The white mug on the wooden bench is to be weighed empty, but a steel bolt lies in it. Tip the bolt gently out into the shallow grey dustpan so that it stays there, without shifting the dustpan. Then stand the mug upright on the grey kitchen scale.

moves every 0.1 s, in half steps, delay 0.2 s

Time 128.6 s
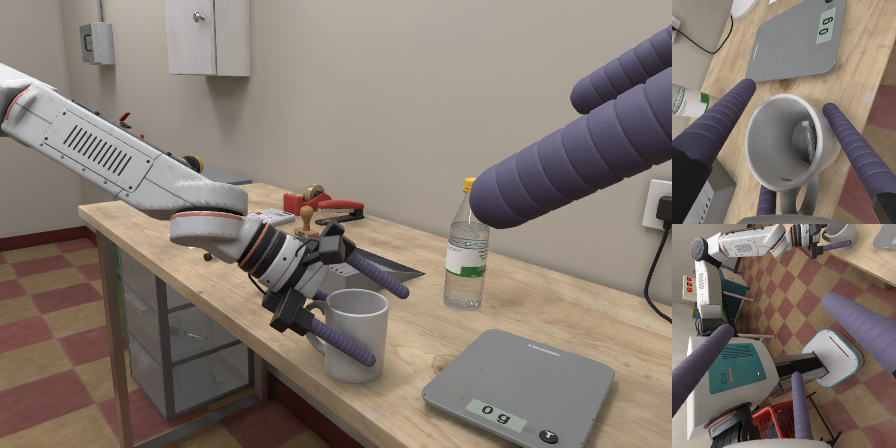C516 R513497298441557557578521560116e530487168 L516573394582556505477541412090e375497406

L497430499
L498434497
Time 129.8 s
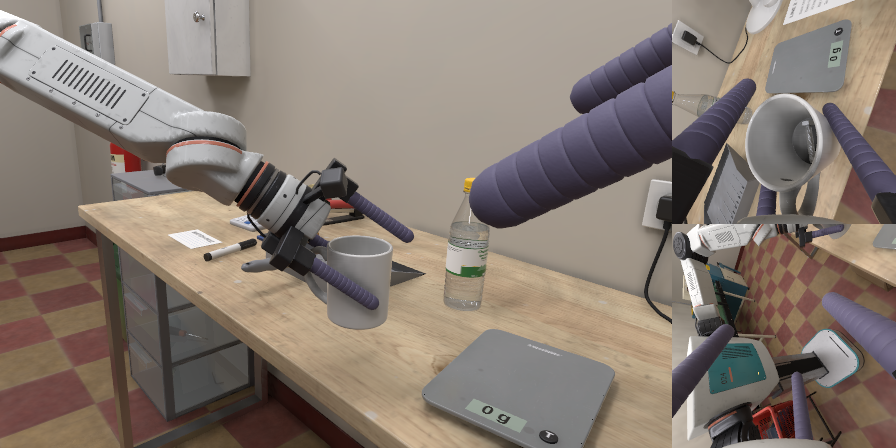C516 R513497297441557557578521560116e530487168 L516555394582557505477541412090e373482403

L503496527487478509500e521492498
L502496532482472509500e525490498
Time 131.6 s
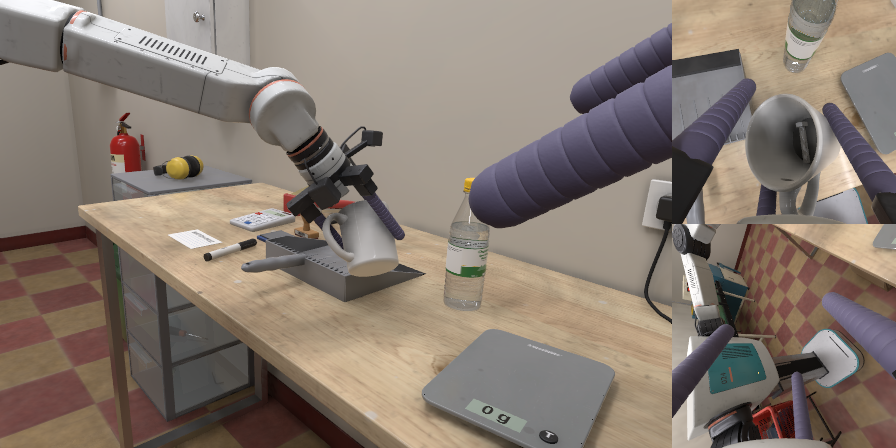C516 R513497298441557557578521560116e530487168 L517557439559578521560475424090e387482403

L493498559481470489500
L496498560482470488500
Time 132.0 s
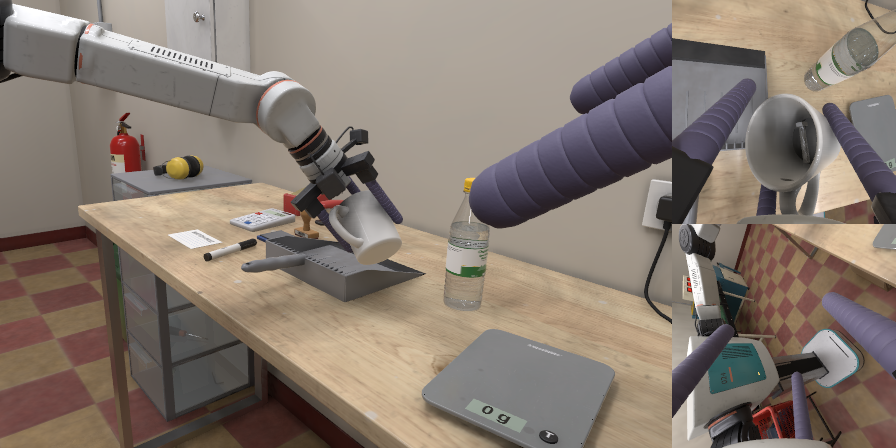C516 R513497298441557557578521560116e530487168 L517558453560577522573460444090e388486404

L497496562483472485500
L496496563485470484500
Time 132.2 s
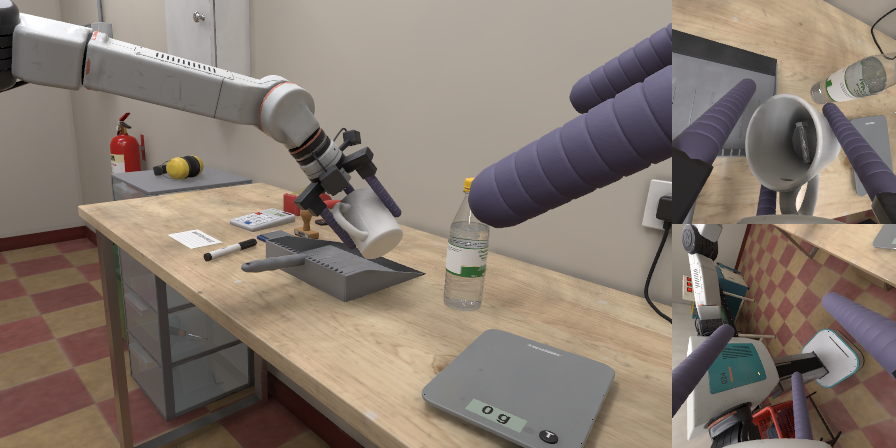C516 R513497298441557557578521560116e530487168 L517558460560576524577453456090e390488404

L496496563486470483500
L500496558486472483500
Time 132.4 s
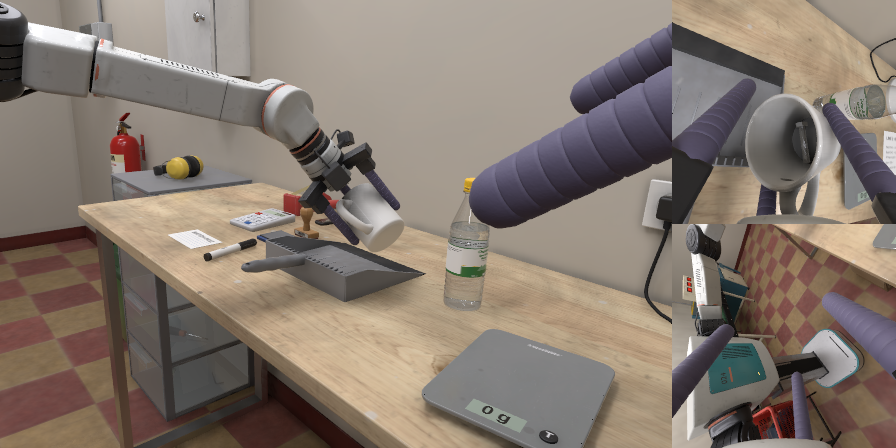C516 R513497298441557557578521560116e530487168 L517558467562574525578446468090e392491404

L499496553487474484500
L499496539492482488500
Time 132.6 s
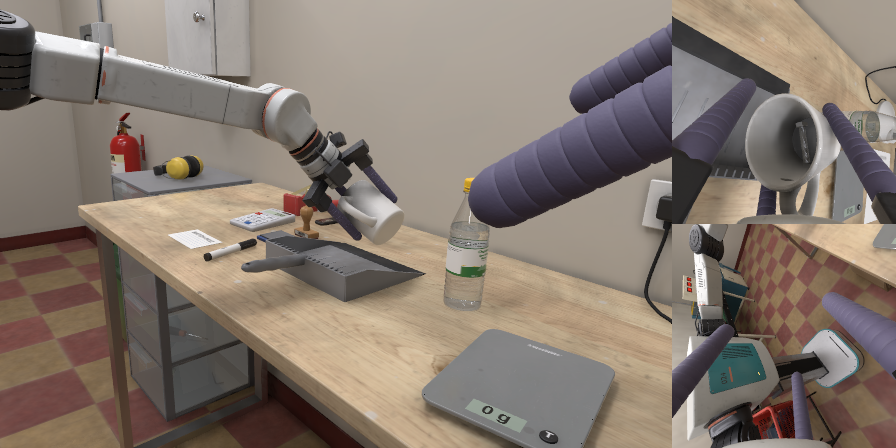C516 R513497298441557557578521560116e530487168 L517558474563572528577440480090e393494404

L498496523497488492500
L498494508
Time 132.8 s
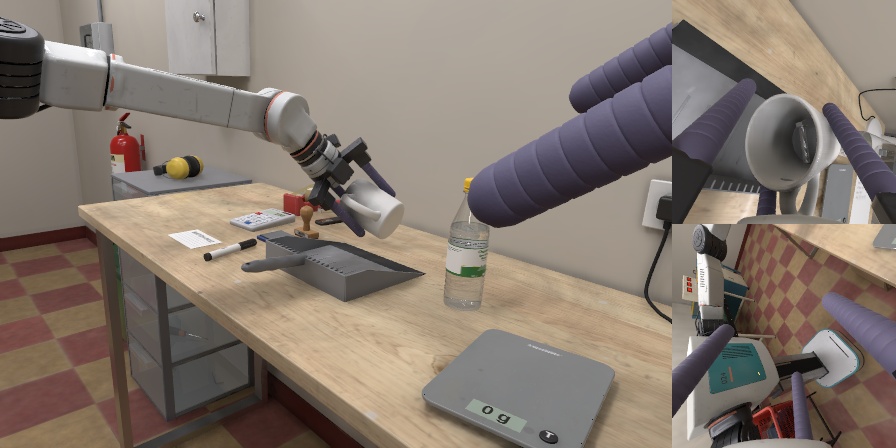C516 R513497298441557557578521560116e530487168 L517558480564570531575435490090e396496404

L497492499499498498500
L498494497499500498500
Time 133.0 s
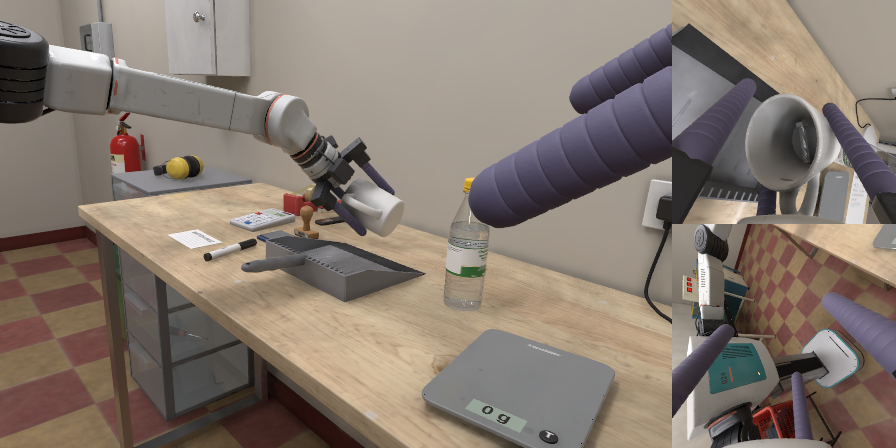C516 R513497298441557557578521560116e530487168 L517559482565569533574433493090e397497404

hold
L496496498499500498500
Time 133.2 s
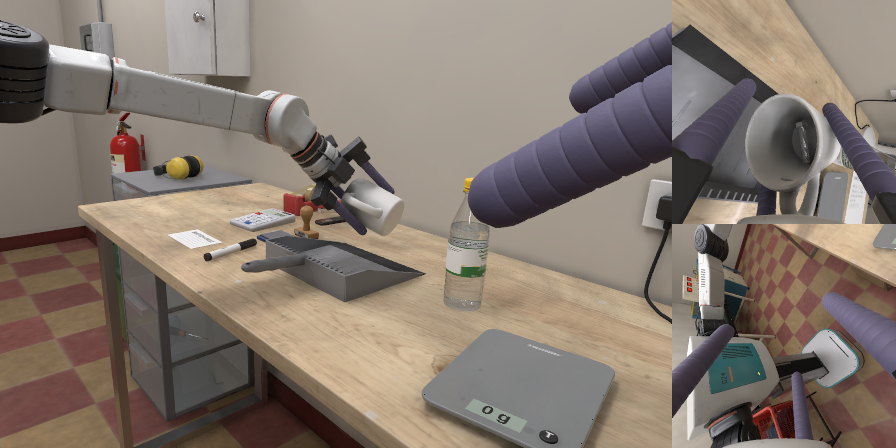C516 R513497298441557557578521560116e530487168 L517558482565569533574433494090e397497404

L498496497497500495500
L499498496493500490500
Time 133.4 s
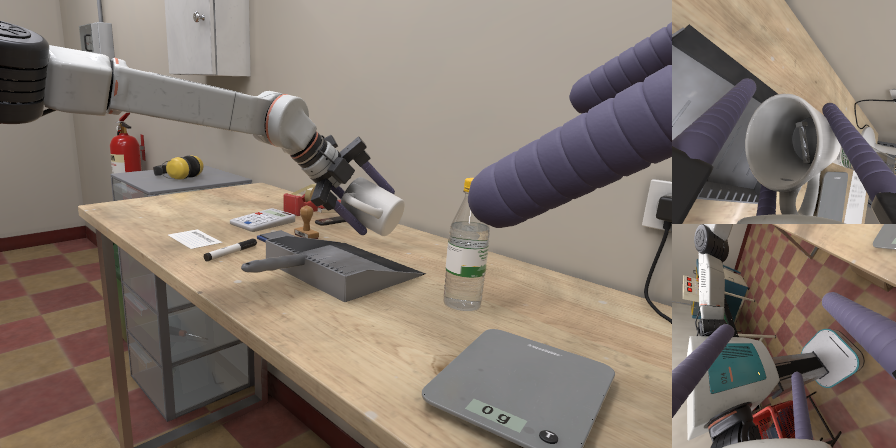C516 R513497298441557557578521560116e530487168 L518559483565569533574433494090e397498404

L501510494488500482500
L501522494482500473500
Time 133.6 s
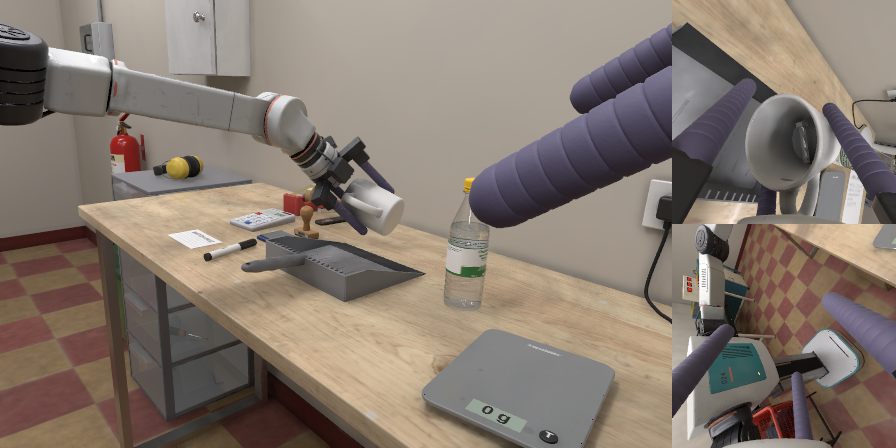C516 R513497298441557557578521560116e530487168 L518559482567568532572431495090e397498404

L501534494482500469500
L501540494481500467500
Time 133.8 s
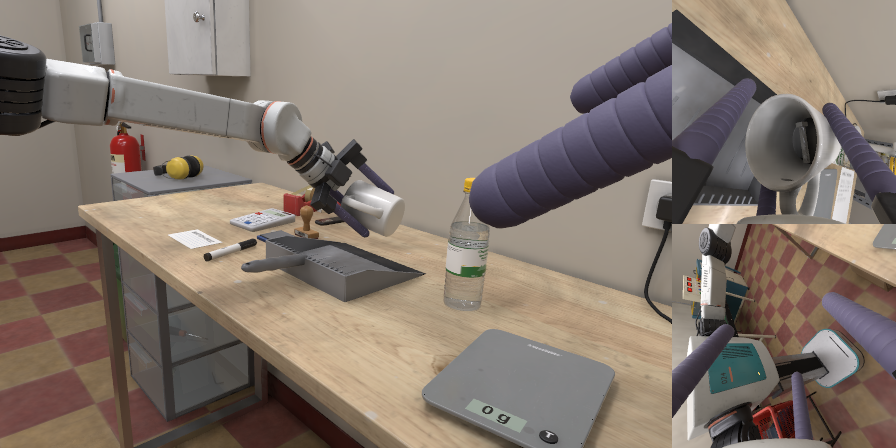C516 R513497297441557557578521560116e530487168 L518561482572564528567426499090e396501404

L501536494482500469500
L501528494484500472500
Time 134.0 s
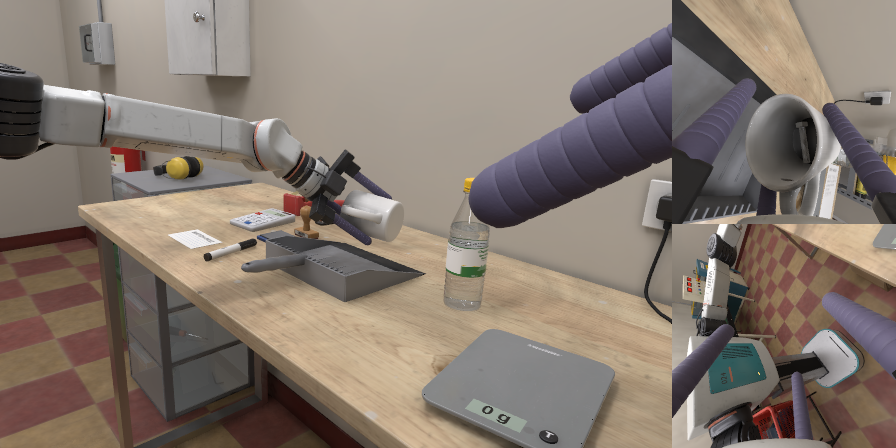C516 R513497298441557557578521560116e530487168 L519565482579557523558419505090e394509405

L503514493486500475500
L503504493486500478500
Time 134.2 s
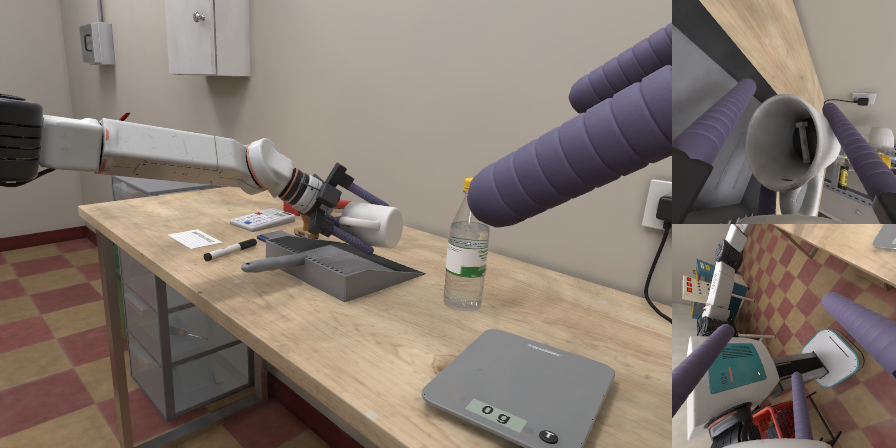C516 R513497298441557557578521560116e530487168 L519569482585549520548413511090e393517404

L501496494488500482500
L501494494491500482500
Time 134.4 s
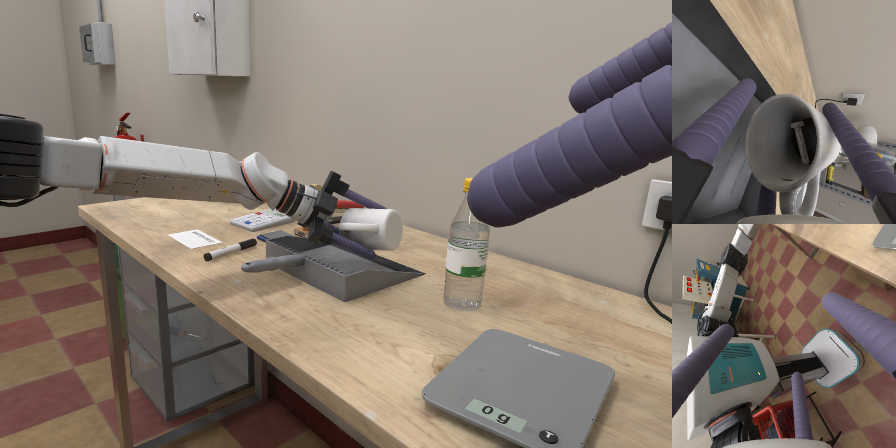C516 R513497298441557557578521560116e530487168 L520571481589543517541410515090e393523403

L501494494492500484500
L501494494490500485500
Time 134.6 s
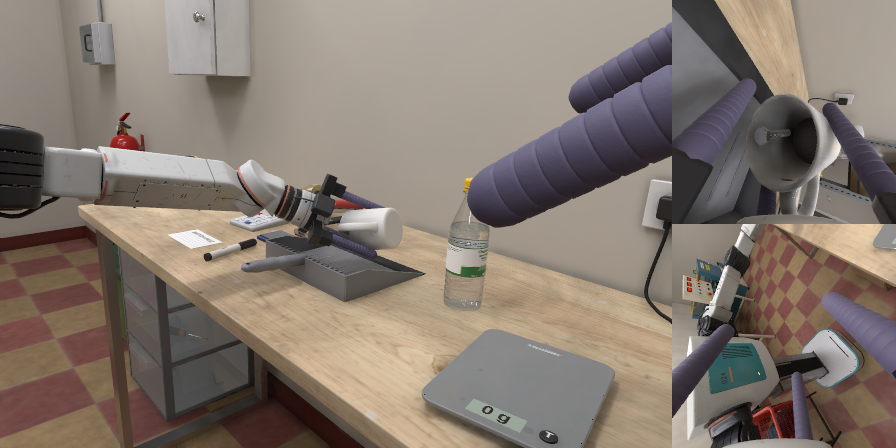C516 R513497298441557557578521560116e530487168 L520571481591538516535408519090e393526403

L501492494490500485500
L501494494490500485500
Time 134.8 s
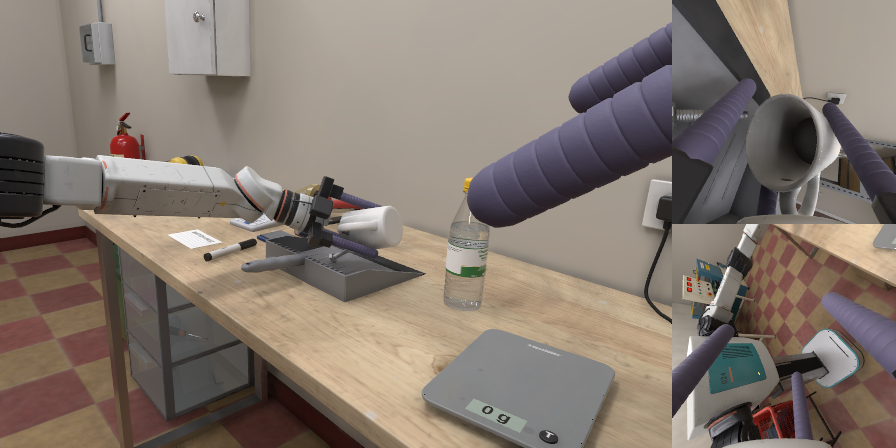C516 R513497298441557557578521560116e530487168 L520571481593533514529407522090e393529402

L501494494490500485500
L501494494491500487500
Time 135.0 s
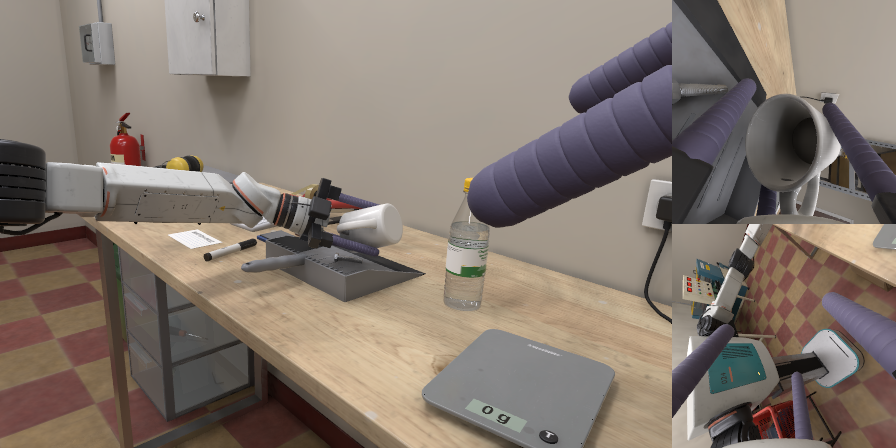C516 R513497298441557557578521560116e530487168 L521570481595528513524406526090e394532401

L501494494494500487500
L499494496495498489500
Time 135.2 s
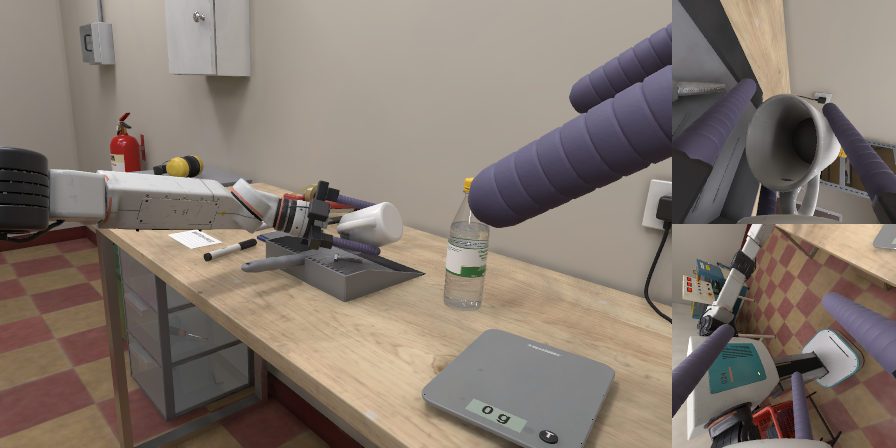C516 R513497298441557557578521560116e530487168 L521570481596523512519406530090e395534400

hold
L497494495499500498500
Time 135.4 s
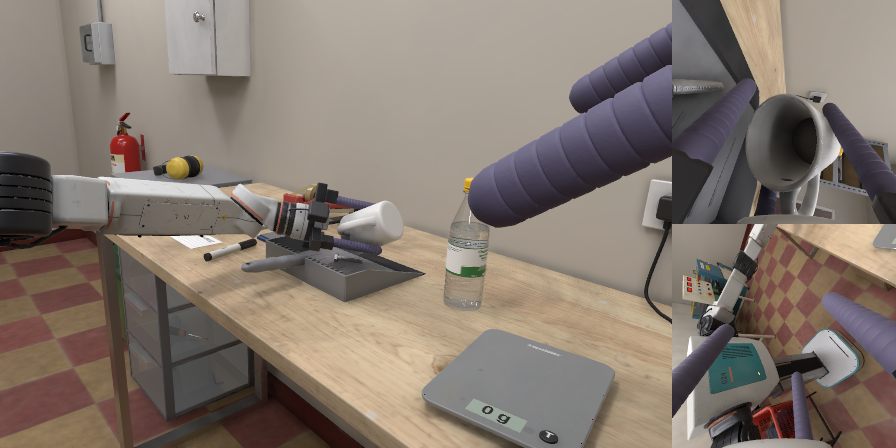C516 R513497298441557557578521560116e530487168 L521570480597519512515406532090e397535399

hold
L498496497
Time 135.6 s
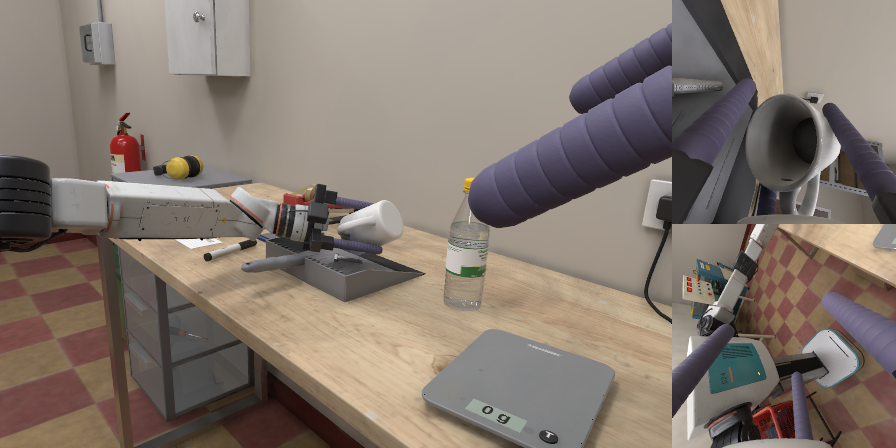C516 R513497298441557557578521560116e530487168 L521570480598518512513406532090e396536399

hold
hold
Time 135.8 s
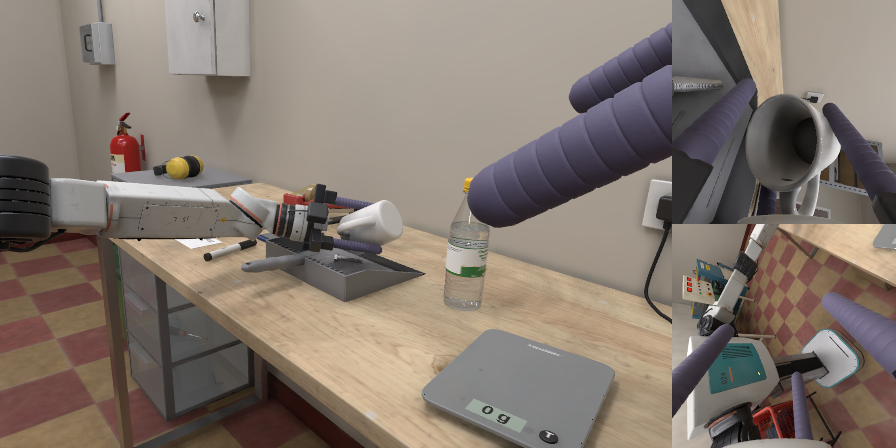C516 R513497298441557557578521560116e530487168 L521570480598518512513406533090e396536399

L498490489502502503500
L498484479505506508500
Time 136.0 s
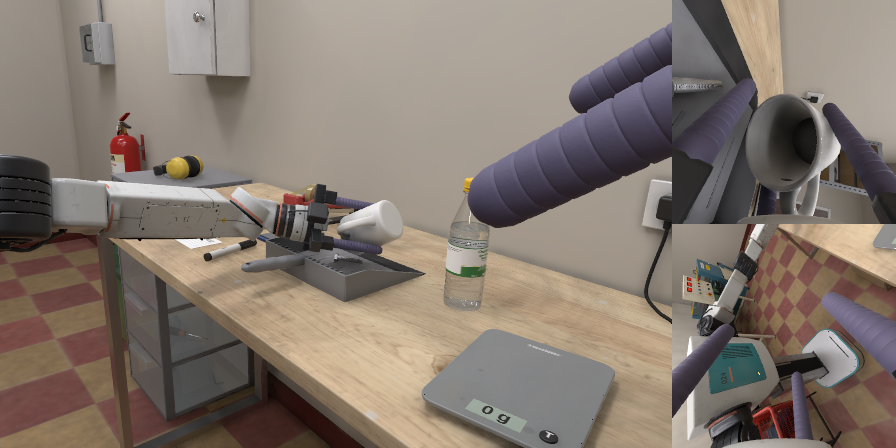C516 R513497298441557557578521560116e530487168 L521570480598518512513406533090e397536399

L500476467510512515500
L504470455514516522500e484468513
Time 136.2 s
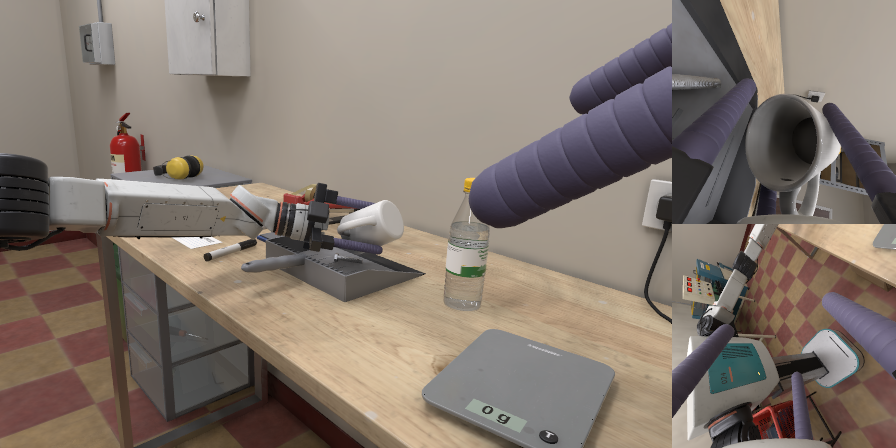C516 R513497298441557557578521560116e530487168 L521569479597520511515406531090e396536399

L505470446516516525500e481458515
L507472441518518524500
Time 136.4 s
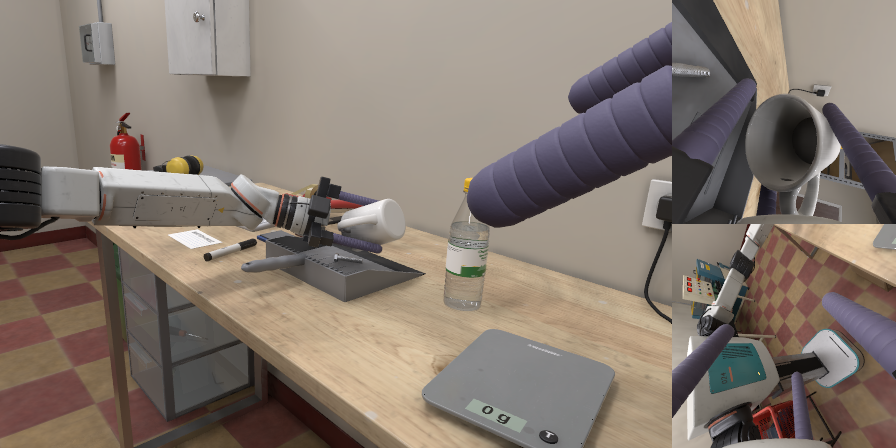C516 R513497298441557557578521560116e530487168 L522567475596526507523406526090e393533401

L508476440521518525500
L510478438521518525500
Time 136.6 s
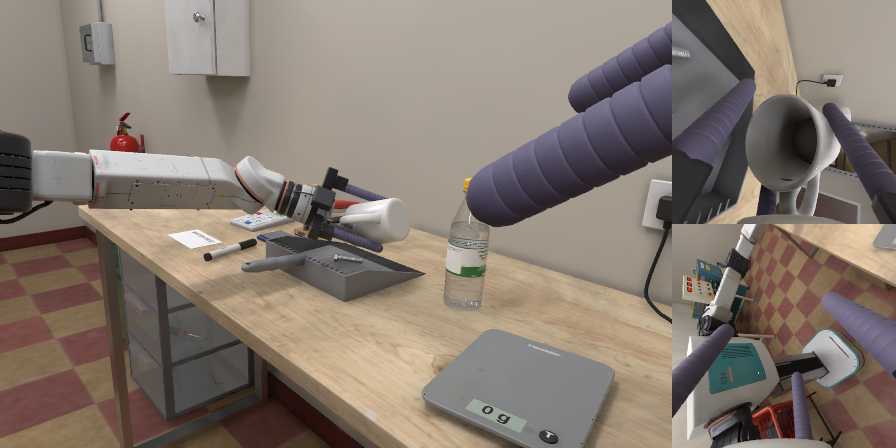C516 R513497298441557557578521560116e530487168 L523564469594535504534407517090e389529403

L513480439523518523500
L514482438523520523500
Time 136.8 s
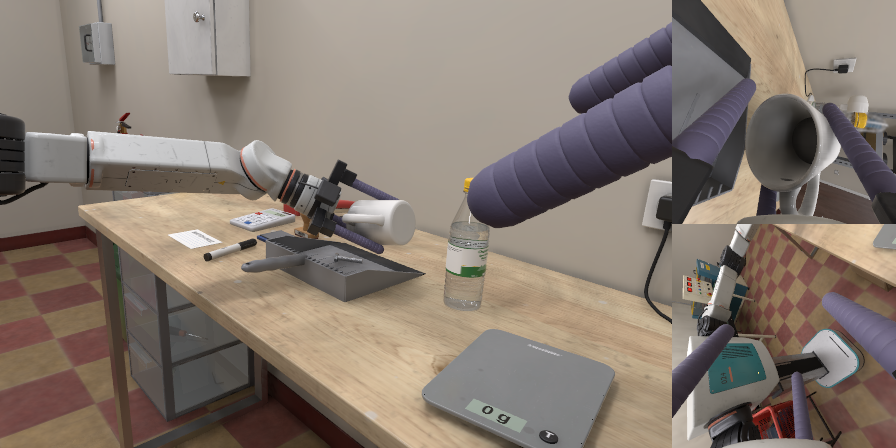C516 R513497298441557557578521560116e530487168 L524562463590543501543410506090e387523404

L514484438524518522500
L517486439523518521500
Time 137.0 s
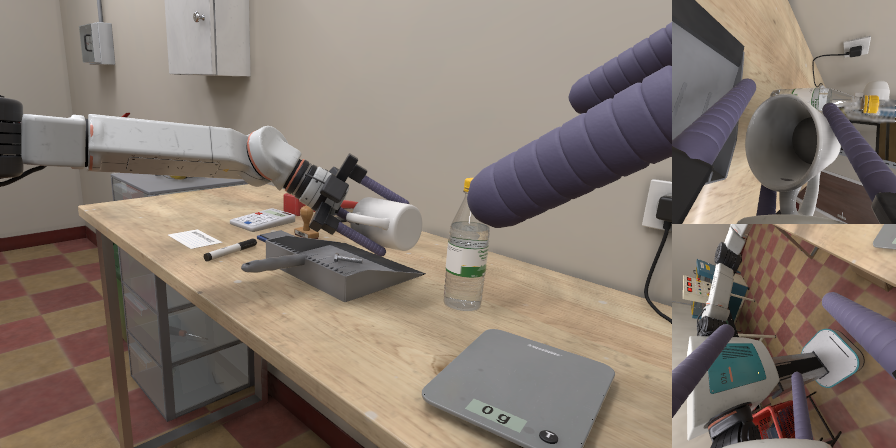C516 R513497298441557557578521560116e530487168 L525561456586551499551414495090e387517405

L519488437525518520500
L520488436525518520500
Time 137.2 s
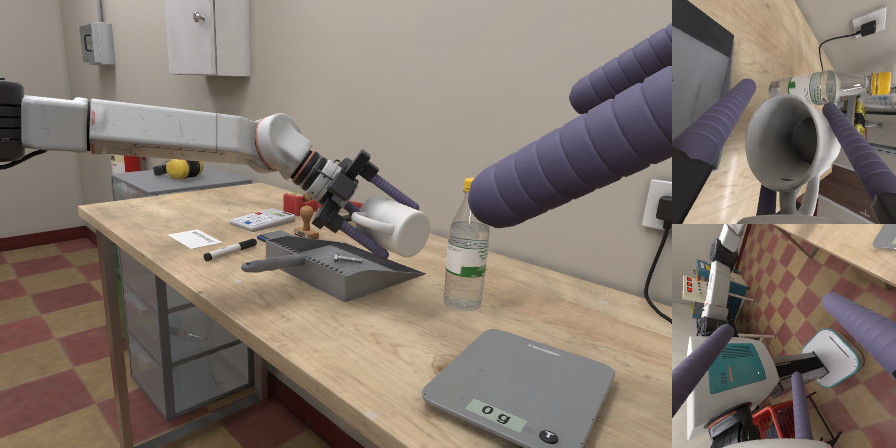C516 R513497298441557557578521560116e530487168 L527560449581558499557420483090e387512406

L523490437527518518500
L524494439525518517500
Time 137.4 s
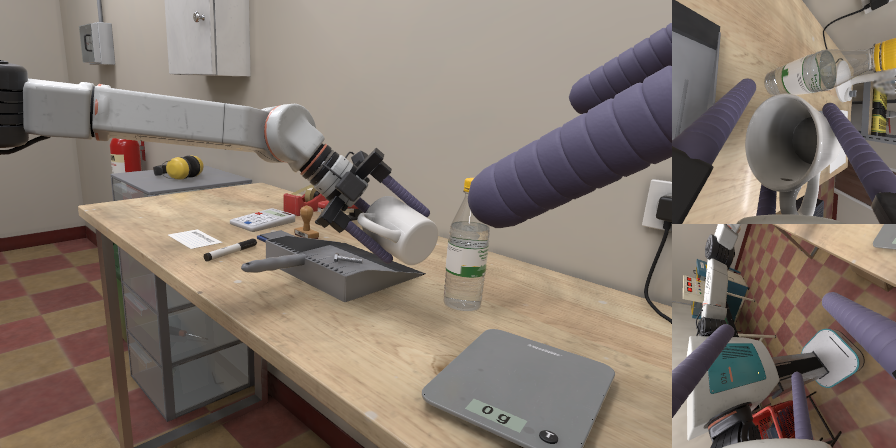C516 R513497298441557557578521560116e530487168 L530559442577564499561427471090e389507406

L526496437527518516500
L527496439529518515500
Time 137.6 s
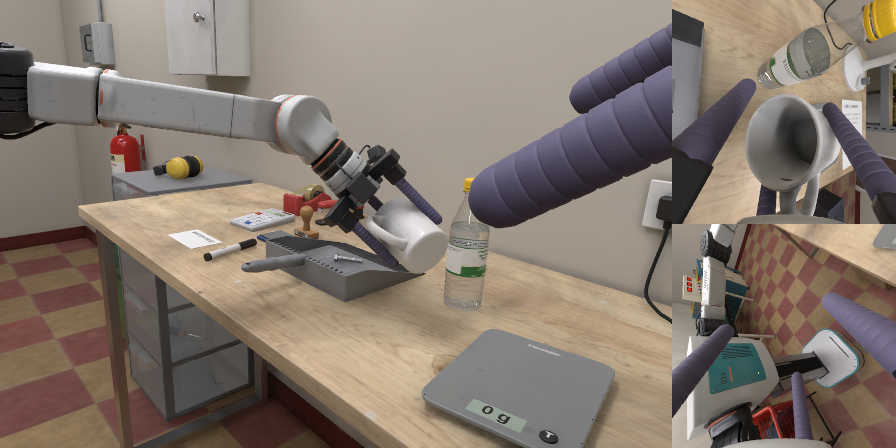C516 R513497298441557557578521560116e530487168 L533558436572570501564435459090e392502405

L527496439529518515500
L525498440528516513500
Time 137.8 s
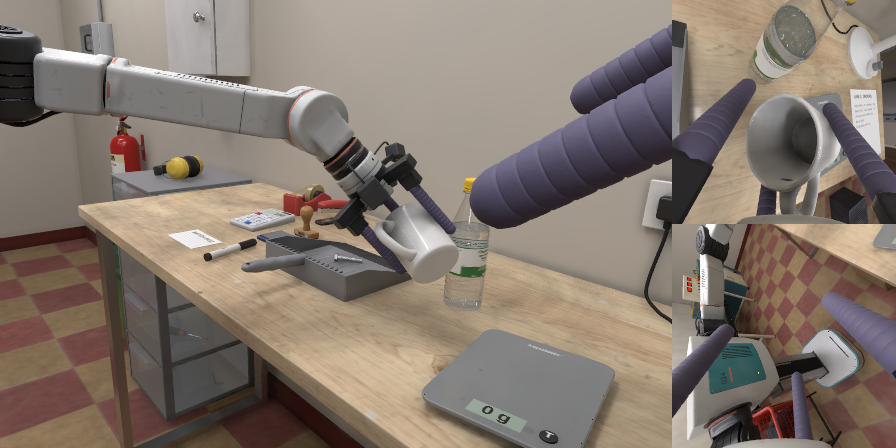C516 R513497298441557557578521560116e530487168 L536558429568573504564444448090e396498404

L526500442529516512500
L528500444531518511500
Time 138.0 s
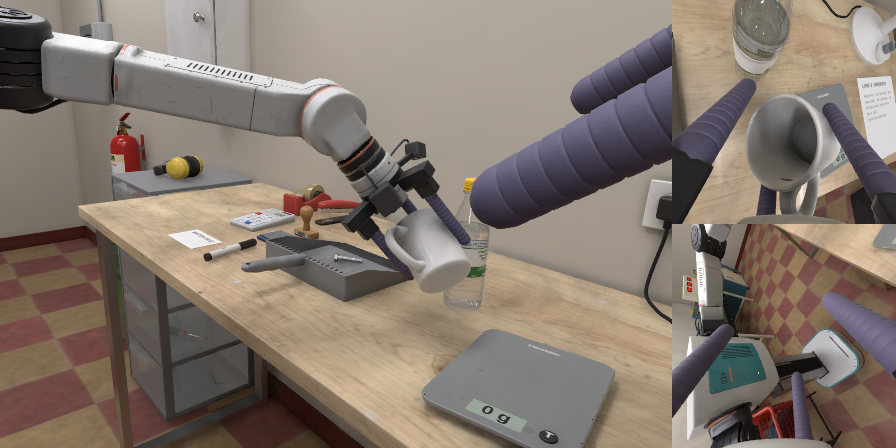C516 R513497297441557557578521560116e530487168 L539558422564576508563454437090e401494403

L530500447530518509500
L531500449530518509500
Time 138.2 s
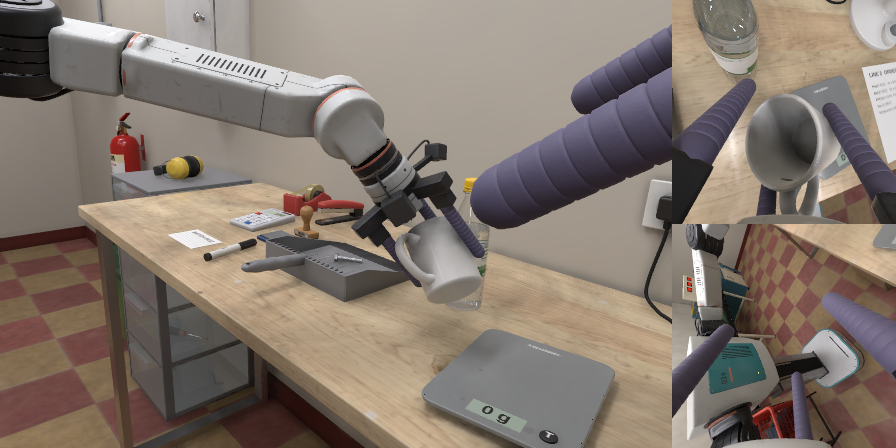C516 R513497297441557557578521560116e530487168 L542559416562578514560465428090e405490401

L531502449532518508500
L530500451530518506500
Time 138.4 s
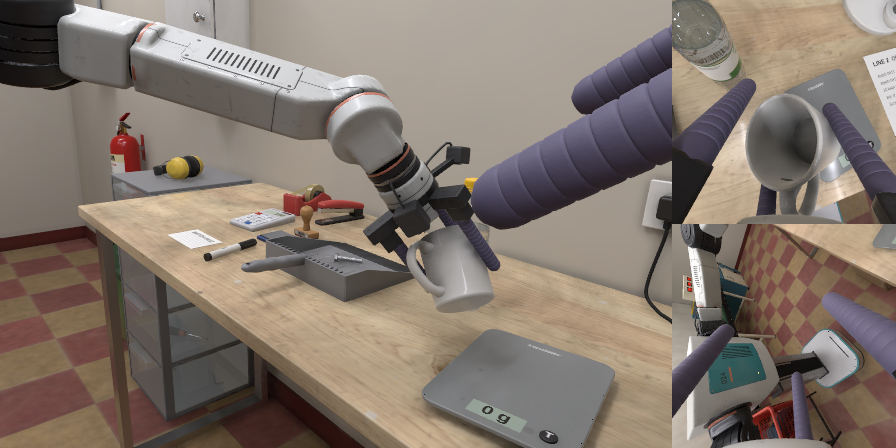C516 R513497297441557557578521560116e530487168 L546559410560578519556476421090e410487398

L528502455531518504500
L530502459531518504500
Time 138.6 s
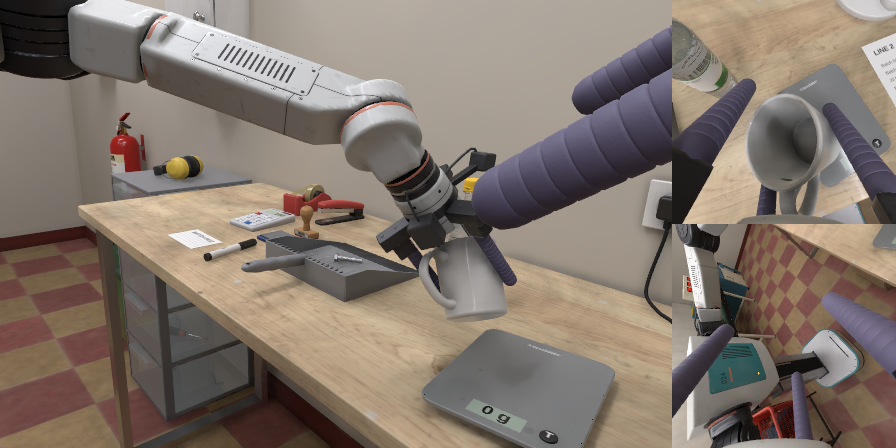C516 R513497297441557557578521560116e530487168 L550560405559577524550488415090e416484395

L529504460531516504500
L529502464533516502500
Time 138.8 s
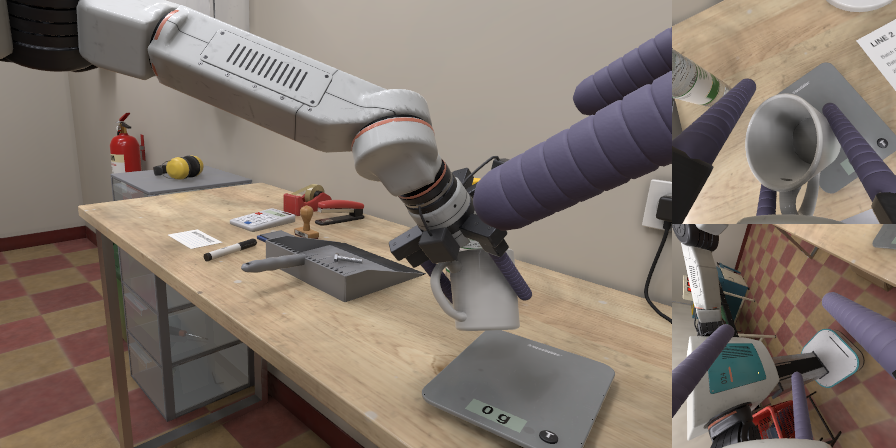C516 R513497297441557557578521560116e530487168 L554561400560574529544499410090e421482392

L529500467533518500500
L528500470532518498500
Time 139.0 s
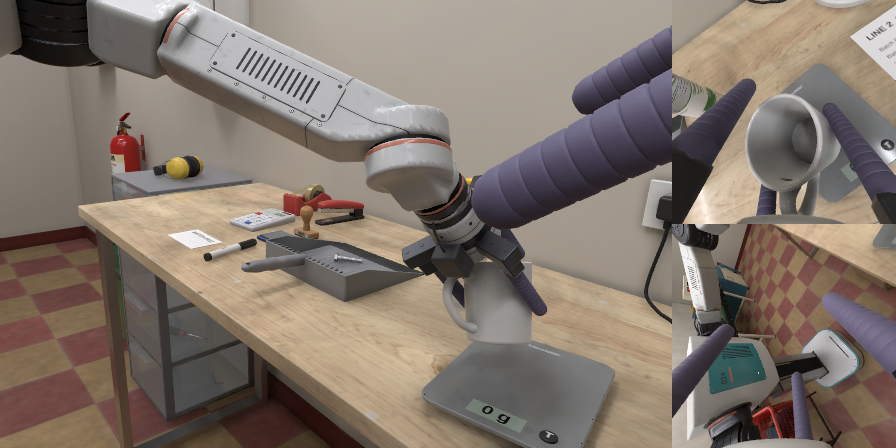C516 R513497297441557557578521560116e530487168 L557562396561571535539511408090e426480388

L527500475529516497500
L523500480528516499500
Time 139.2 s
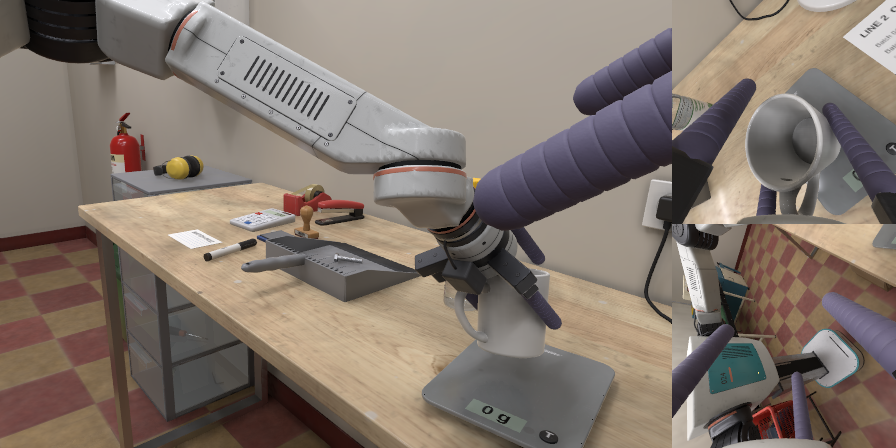C516 R514497297441557557578521560116e530487168 L561562392564566539532523408090e431479385

L516498487521512498500
L507498493513506498500
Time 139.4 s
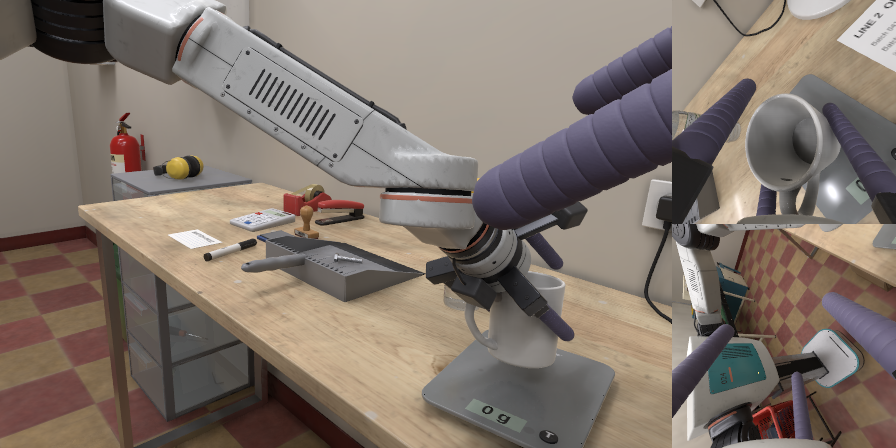C516 R513497297441557557578521560116e530487168 L565562390567561542527534410090e434479382

L502496496
hold
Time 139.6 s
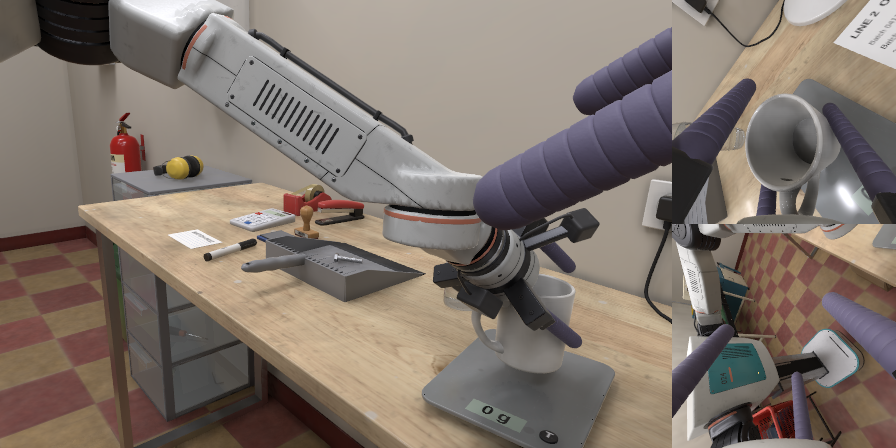C516 R513497297441557557578521560116e530487168 L566563388569558544523540411090e437479380

hold
L496496501500502500500
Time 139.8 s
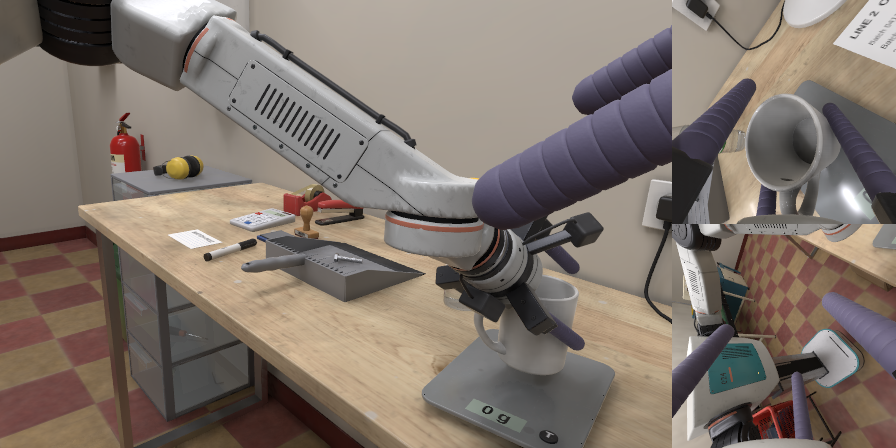C516 R513497297441557557578521560116e530487168 L567563388569557544523541412090e438479379

hold
hold
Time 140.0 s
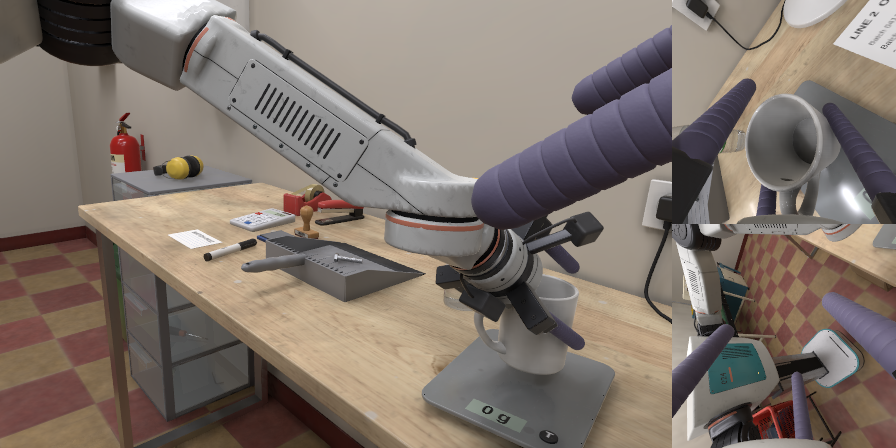C516 R513497297441557557578521560116e530487168 L567563388569557544523541412090e438479379

hold
hold
